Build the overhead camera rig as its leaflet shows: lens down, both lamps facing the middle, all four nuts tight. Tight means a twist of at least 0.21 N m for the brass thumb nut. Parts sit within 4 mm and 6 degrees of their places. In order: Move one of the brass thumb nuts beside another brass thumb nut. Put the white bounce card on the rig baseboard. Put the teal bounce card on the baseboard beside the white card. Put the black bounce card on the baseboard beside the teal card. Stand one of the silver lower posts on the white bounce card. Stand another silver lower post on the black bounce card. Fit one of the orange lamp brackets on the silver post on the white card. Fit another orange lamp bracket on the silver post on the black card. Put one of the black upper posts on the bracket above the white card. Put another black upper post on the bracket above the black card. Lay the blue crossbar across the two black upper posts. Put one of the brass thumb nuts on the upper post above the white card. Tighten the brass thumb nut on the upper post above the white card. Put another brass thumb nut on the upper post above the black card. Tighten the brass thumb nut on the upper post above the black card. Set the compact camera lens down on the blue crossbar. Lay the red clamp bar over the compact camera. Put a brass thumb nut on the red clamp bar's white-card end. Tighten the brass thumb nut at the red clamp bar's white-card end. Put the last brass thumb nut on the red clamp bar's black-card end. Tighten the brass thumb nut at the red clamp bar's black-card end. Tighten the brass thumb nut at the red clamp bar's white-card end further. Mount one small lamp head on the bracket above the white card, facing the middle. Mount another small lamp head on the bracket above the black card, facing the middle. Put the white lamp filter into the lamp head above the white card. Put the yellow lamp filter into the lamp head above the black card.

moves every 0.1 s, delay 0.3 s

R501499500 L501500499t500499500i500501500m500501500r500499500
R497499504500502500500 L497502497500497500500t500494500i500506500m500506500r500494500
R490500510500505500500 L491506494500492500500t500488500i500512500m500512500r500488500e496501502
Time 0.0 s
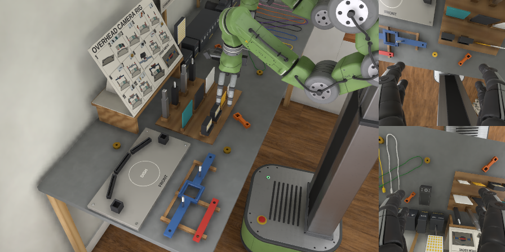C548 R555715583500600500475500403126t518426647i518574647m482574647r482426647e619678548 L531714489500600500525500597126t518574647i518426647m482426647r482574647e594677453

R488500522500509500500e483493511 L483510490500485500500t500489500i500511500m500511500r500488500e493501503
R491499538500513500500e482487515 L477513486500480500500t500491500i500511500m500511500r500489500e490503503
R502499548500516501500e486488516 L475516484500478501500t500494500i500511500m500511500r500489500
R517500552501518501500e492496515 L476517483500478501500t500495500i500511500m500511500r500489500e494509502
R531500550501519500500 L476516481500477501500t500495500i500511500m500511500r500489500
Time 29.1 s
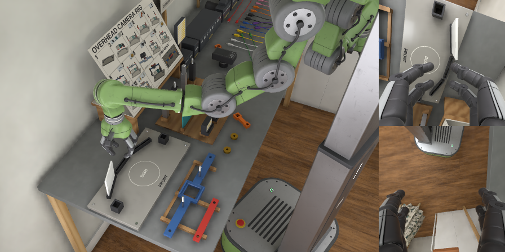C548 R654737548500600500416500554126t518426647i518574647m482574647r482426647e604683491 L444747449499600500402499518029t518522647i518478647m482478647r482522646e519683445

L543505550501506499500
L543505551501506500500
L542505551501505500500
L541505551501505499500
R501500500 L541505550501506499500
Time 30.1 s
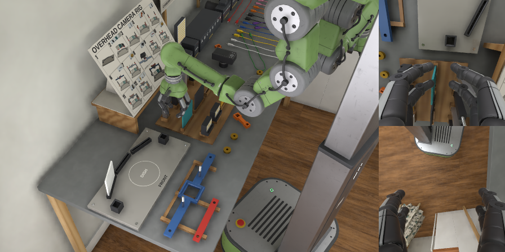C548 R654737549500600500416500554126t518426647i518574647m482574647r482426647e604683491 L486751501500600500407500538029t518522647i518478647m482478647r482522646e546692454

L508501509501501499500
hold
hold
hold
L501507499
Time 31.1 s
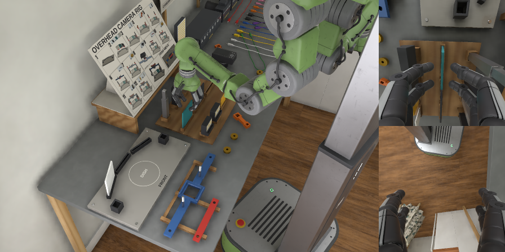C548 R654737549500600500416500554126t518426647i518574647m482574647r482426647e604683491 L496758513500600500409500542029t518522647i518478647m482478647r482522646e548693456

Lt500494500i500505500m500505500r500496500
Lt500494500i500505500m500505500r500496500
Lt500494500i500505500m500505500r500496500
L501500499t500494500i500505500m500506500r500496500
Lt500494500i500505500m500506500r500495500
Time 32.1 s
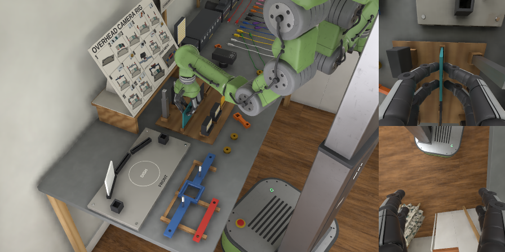C548 R654737549500600500416500554126t518426647i518574647m482574647r482426647e604683491 L496763512500600500409500542002t518508648i518489647m482490648r482510646e548694456

L501498500t500486494i500520491m500520491r500485492
L501492500t500480489i500530483m500530483r500475484
L500484500t500478487i500532480m500532480r500471481
L499478498i500531481m500531481r500472482
L496476494
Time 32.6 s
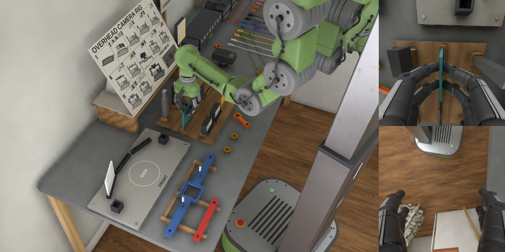C548 R654737549500600500416500554126t518426647i518574647m482574647r482426647e604683491 L496763512500600500409500542000t518506647i518491646m482491646r482507646e548694456

L485478481
L473481468
L464484459
L459487454
L455490455
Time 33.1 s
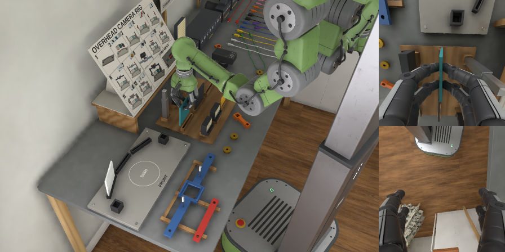C548 R655737549500600500416500554126t518426647i518574647m482574647r482426647e604683491 L490751505500600501409499542000t518506646i518491646m482492646r482506646e547692454

L451493458
L449496460
L449501460
L448504459
L449507459
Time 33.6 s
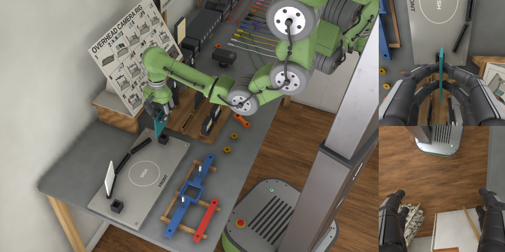C548 R654737549500600500416500554126t518426647i518574647m482574647r482426647e604683492 L466747483501600501409500542000t518506646i518491646m482492646r482506646e537689453

L452511460
L459513463
L471511474
L484508485
L494505494
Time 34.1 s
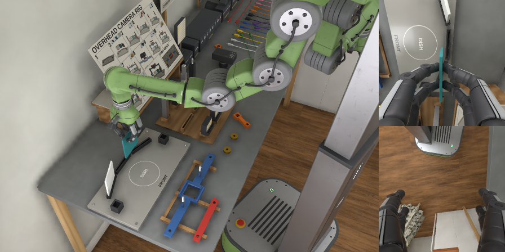C548 R654737549500600500416500554126t518426647i518574647m482574647r482426647e604683492 L441752462501600501409501542000t518506646i518491646m482492646r482506646e516683451

hold
hold
hold
L501499500
hold
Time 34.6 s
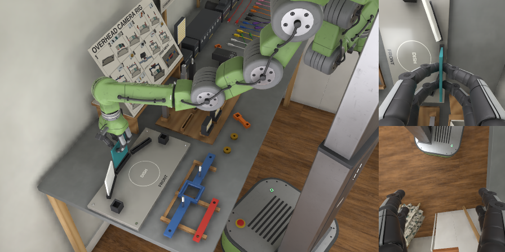C548 R654737549500600500416500554126t518426647i518574647m482574647r482426647e604683492 L437754458500600500409500542000t518506646i518491646m482492646r482506646e512681450

L501500500
L501502499500501500500
L500503499
L500504499500501500500
L501505500
L501505500500501500500
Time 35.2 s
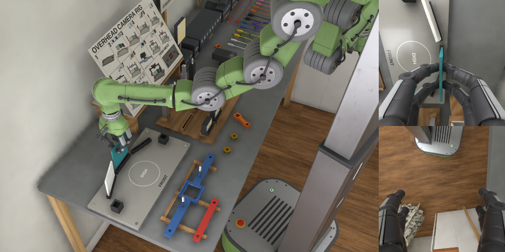C548 R654737549500600500416500554126t518426647i518574647m482574647r482426647e604683492 L437755458500600500410500543000t518506646i518491646m482492646r482506646e512681450

L501504500
L501504500
L502505500
L503506500
L501499500
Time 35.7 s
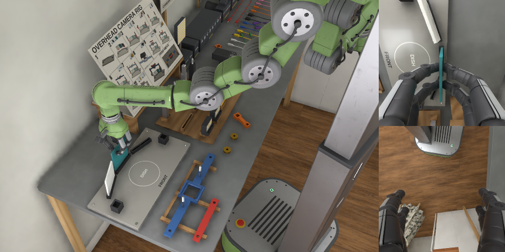C548 R654737549500600500416500554126t518426647i518574647m482574647r482426647e604683492 L436758458500600500410500544000t518506646i518491646m482492646r482506646e511681450

L502498499
L500499499
hold
hold
hold
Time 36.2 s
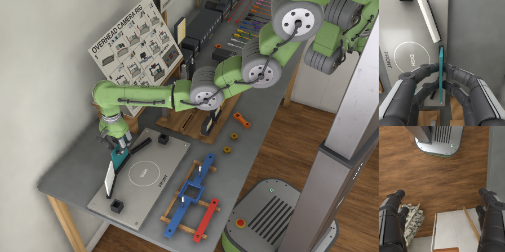C548 R654737549500600500416500554126t518426647i518574647m482574647r482426647e604683491 L437758458501600500410500544000t518506646i518491646m482492646r482506645e511681450

L502499500
L502497500
L501496500
L501495500
L502495501500501501500
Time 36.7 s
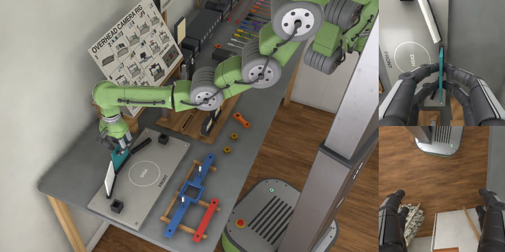C548 R654737549500600500416500554126t518426647i518574647m482574647r482426647e604683492 L437758458501600500410500544000t518506646i518491646m482492646r482506645e511681450

hold
L502499500
L501502500
L501504500
L501504500
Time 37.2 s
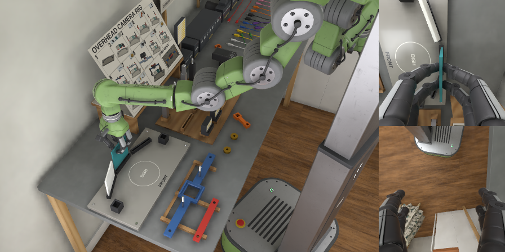C548 R654737549500600500416500554126t518426647i518574647m482574647r482426647e604683492 L437757458500600500410500544000t518506646i518491646m482492646r482506645e512682450

L500504499
L501503499
L501503500t500480489r500472482
L501504500
L501505500500500501500
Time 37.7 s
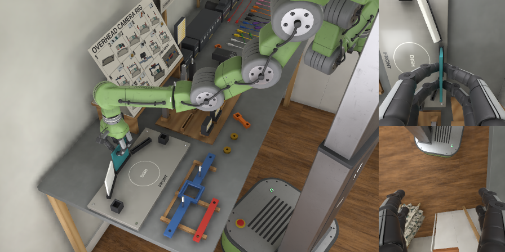C548 R654737549500600500416500554126t518426647i518574647m482574647r482426647e604683492 L437759458500600500410500544000t518506646i518491646m482492646r482506645e512682450

L501505500
L501504500
hold
L502500499
hold
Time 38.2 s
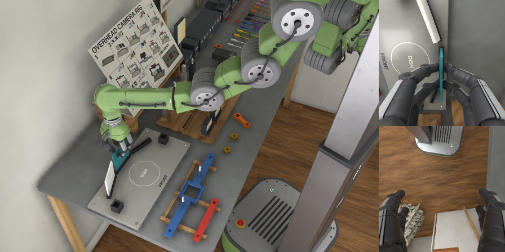C548 R654737549500600500416500554126t518426647i518574647m482574647r482426647e604683492 L437762458500600500410499544000t518506646i518491646m482492646r482506645e511682450

hold
Lt500485493i500523488m500522488r500479489
L501499500t500496498i500507497m500507497r500494497
Lt500501500i500499500m500499500r500501500
Lt500501500i500499500m500499500r500501500
Lt500501500i500499500m500498500r500501500
L501498499t500502500i500498500m500498500r500501500
L501492499t500507500i500494500m500494500r500506500
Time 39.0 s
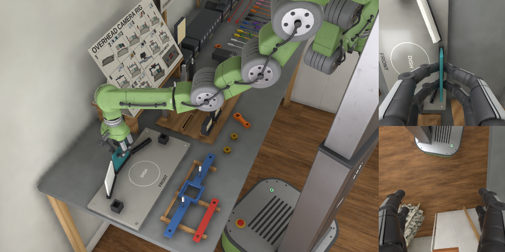C548 R654737549500600500416500554126t518426647i518574647m482574647r482426647e604683491 L437762458499600500410499544002t518508647i518489646m482490646r482508646e512682450

L501484500t500513500i500488500m500489500r500512500
L501477501i500490500
L504472504i500495500m500494500
L516471511
L530473519r500502500
L544484528500499499500
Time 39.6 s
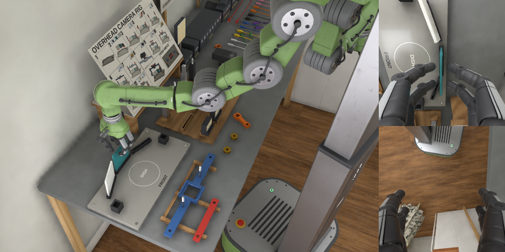C548 R654737549500600500416500554126t518426647i518574647m482574647r482426647e604683491 L437755458499600500410499544026t518521647i518479647m482479646r482519646e514682450

L553495534
L556502536
L556504538
L555505543
L552505547
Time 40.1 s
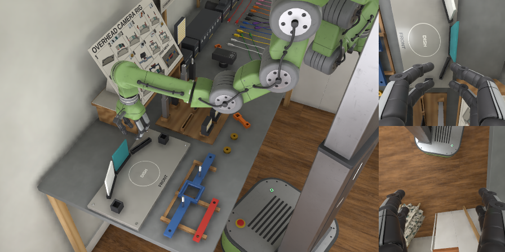C548 R654737549500600500416500554126t518426647i518574647m482574647r482426647e604683491 L453746469499600500410499544028t518522647i518478647m482478646r482522646e528687452

L548505550
L544505551
L541505553501499499500
L539505556
L538504557
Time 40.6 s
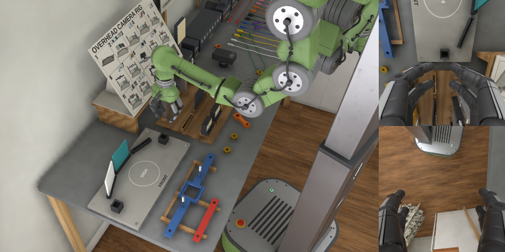C548 R654737549500600500416500554126t518426647i518574647m482574647r482426647e604683491 L480748492499600500410499544028t518522647i518478647m482478646r482522646e545691453

L537503557
L533503555
L528503550
L521503538
L514502524
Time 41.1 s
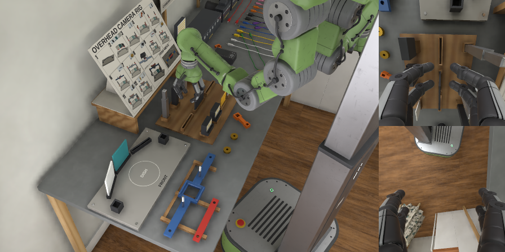C548 R654737549500600500416500554126t518426647i518574647m482574647r482426647e604683491 L501751524499600500410499543028t518522647i518478647m482478646r482522646e546691464

L507501510
hold
L501500499
hold
L500501500
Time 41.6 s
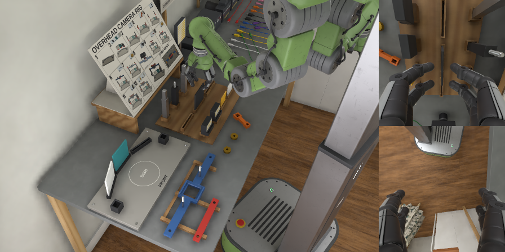C548 R654737549500600500416500554126t518426647i518574647m482574647r482426647e604683491 L508752538499600500410499543028t518522647i518478647m482478646r482522646e545689471

L500507500
L500514500
L500519500
L500519500500499500500t500497500i500503500m500502500r500498500
L501517499t500494500i500505500m500505500r500496500
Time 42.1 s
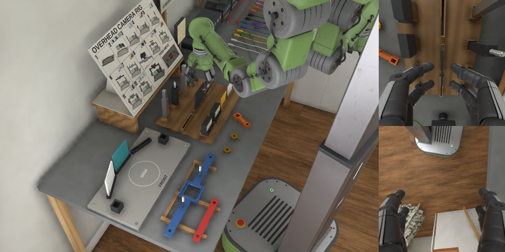C548 R654737549500600500416500554126t518426647i518574647m482574647r482426647e604683491 L508754538500600500410500543028t518522647i518478647m482478646r482522646e545690471

L500513499
L501507499t500494500i500505500m500505500r500496500
Lt500494500i500505500m500505500r500496500
Lt500494500i500505500m500505500r500496500
L500499499t500494500i500505500m500505500r500496500
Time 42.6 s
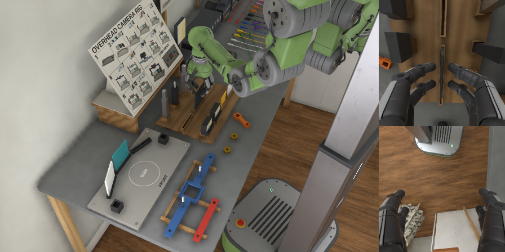C548 R654737549500600500416500554126t518426647i518574647m482574647r482426647e604683492 L508763539500600500409500542018t518516647i518483647m482482646r482519646e544691472

Lt500494500i500505500m500505500r500496500
Lt500495500i500505500m500505500r500496500
Lt500499500i500501500m500505500r500496501
Lt500500499m500500499r500496500
Lm500499499r500495500
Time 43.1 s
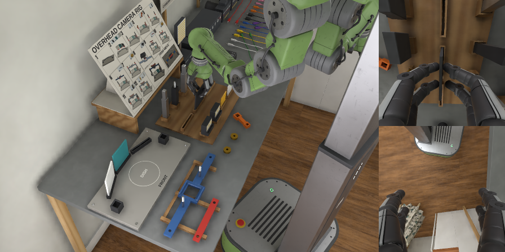C548 R654737549500600500416500554126t518426647i518574647m482574647r482426647e604683491 L508763539500600500409500542003t518508647i518489647m482489647r482514646e544691472

Lr500494500
L501498499t500498499i500502499m500501499r500499499
L501492499t500490496i500515494m500514494r500489494
L500484499t500483491i500526486m500526487r500479487
L499476497500501500500t500478487i500532480m500532481r500471482
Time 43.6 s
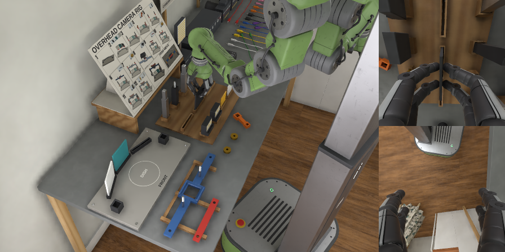C548 R654737549500600500416500554126t518426647i518574647m482574647r482426647e604683491 L508763539500600500409500542004t518508647i518489647m482489647r482508647e544691472

L496473493500502500500i500531481m500530482
L486475479500504500500m500529483
L474478465500506500500
L466482454499507500500
L461485450499508500500
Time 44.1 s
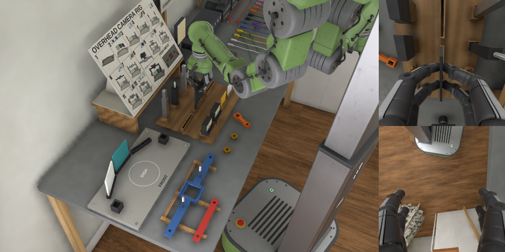C548 R654737549500600500416500554126t518426647i518574647m482574647r482426647e604683492 L507753537499600501410499544000t518506646i518491646m482492645r482507646e545690468

L459487449499508500500
L457490450499508500500
L454497453499508500500
L452504455499508500500
L451511456499508500500
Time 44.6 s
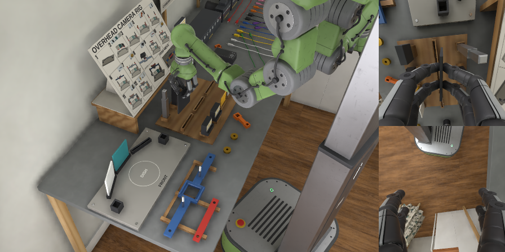C548 R654737549500600500416500554126t518426647i518574647m482574647r482426647e604683492 L488745513500600501417499555000t518506646i518491646m482492645r482507646e543689459

L452515457499508501500
L454518460499507501500
L459517465500506501500
L470513474500505501500
L481508483
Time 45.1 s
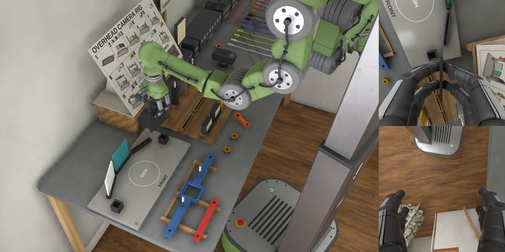C548 R654737549500600500416500554126t518426647i518574647m482574647r482426647e604683492 L466748492501600501424500566000t518506646i518491646m482492645r482507646e534688457

L491504492
hold
hold
hold
hold
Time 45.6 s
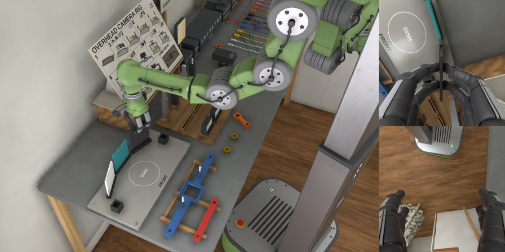C548 R654737549500600500416500554126t518426647i518574647m482574647r482426647e604683492 L452754480501600501429500570000t518506646i518491646m482492645r482507646e524686456

L501502499
L502504499500501501500
L502505499
L502505499500501500500
L501505499500501500500
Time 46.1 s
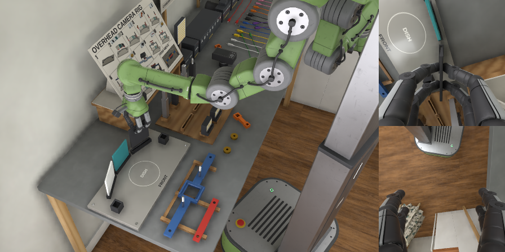C548 R654737549500600500416500554126t518426647i518574647m482574647r482426647e604683491 L452755480500600500429500570000t518506646i518491646m482492645r482507646e524686456

L500505499
L500505499
L501505499
L502506499
L501499499
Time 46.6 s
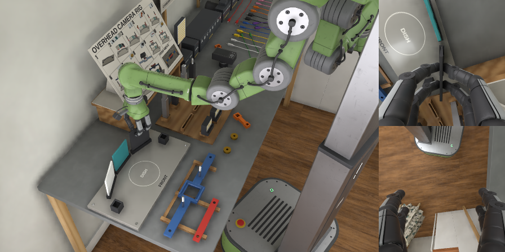C548 R654737549500600500416500554126t518426647i518574647m482574647r482426647e604683491 L452758480500600500430499572000t518506646i518491646m482492645r482507646e524687456

hold
hold
hold
hold
hold
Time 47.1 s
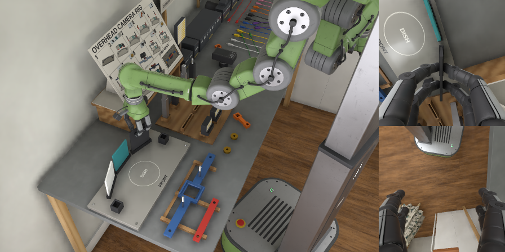C548 R654737549500600500416500554126t518426647i518574647m482574647r482426647e604683491 L452758480499600500430499572000t518506646i518491646m482492645r482507646e524687456

L502499499
L501497499
L501495499
L500494500
L501495500
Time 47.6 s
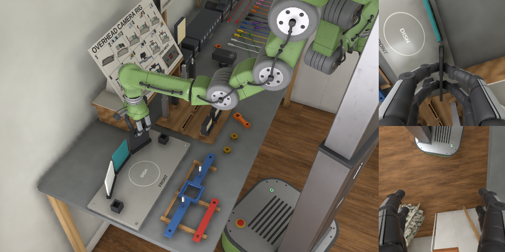C548 R654737549500600500416500554126t518426647i518574647m482574647r482426647e604683491 L452758480500600500430499572000t518506646i518491646m482492645r482507646e524687456

hold
L501499500
L500502500
L500504499
L501504499
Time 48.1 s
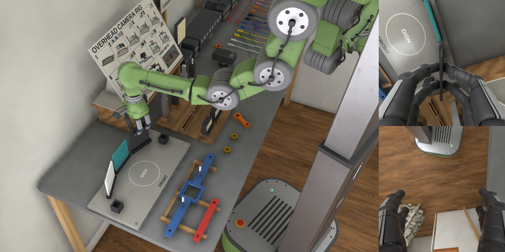C548 R654737549500600500416500554126t518426647i518574647m482574647r482426647e604683492 L452756479499600500430499572000t518506646i518491646m482492645r482507646e525686456

L501504500
L502505500
L502507499
L501499499
hold
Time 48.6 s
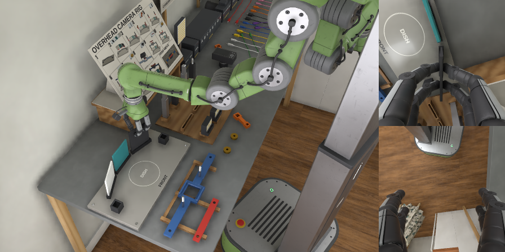C548 R654737549500600500416500554126t518426647i518574647m482574647r482426647e604683491 L451758480499600501430499572000t518506646i518491646m482492645r482507645e524686456

hold
hold
hold
hold
L502499499
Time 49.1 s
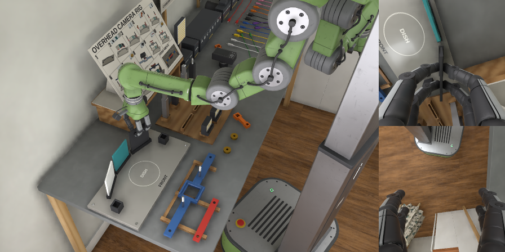C548 R654737549500600500416500554126t518426647i518574647m482574647r482426647e604683491 L451758480500600500430499572000t518506646i518491646m482492645r482507645e524686456

L502499499
hold
L501501499
L501503500
L501504499
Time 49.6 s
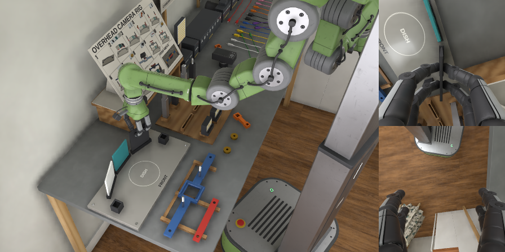C548 R654737549500600500416500554126t518426647i518574647m482574647r482426647e604683491 L452758479500600500430499572000t518506646i518491646m482492645r482507646e525687456

L501506499
L501508498
L500509498
L499508499501500500500
L499504500
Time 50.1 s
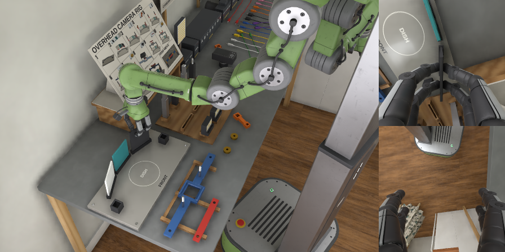C548 R655737549500600500416500554126t518426647i518574647m482574647r482426647e604683491 L452758480499600501430499572000t518506646i518491646m482492645r482507645e524687456

hold
hold
L501501499
hold
Lt500485492i500522488m500521489r500479488
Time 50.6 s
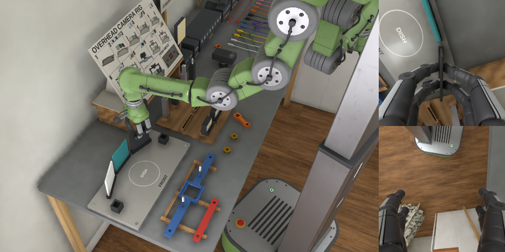C548 R655737549500600500416500554126t518426647i518574647m482574647r482426647e604683492 L452761480500600501430499572000t518506646i518491646m482492645r482507645e524687456

Lt500496498i500507497m500506497r500493497
L501500499t500501500i500499500m500499500r500501500
Lt500501500i500499500m500499500r500501500
Lt500501500i500499500m500499500r500501500
Lt500502500i500498500m500498500r500502500
L500497500t500507500i500494500m500494500r500506500
